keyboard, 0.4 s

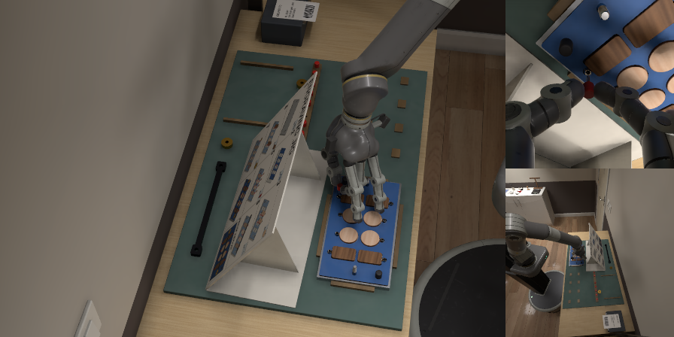R 137 1409 1071, -13 98 -15, 56 -6 -83, 8, tips 0 -18 175, 30 96 176, 0 14 178, -30 95 176. Base. Camera 1487, -3 78 62, 100 4 0

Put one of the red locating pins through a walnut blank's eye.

> f5 x8
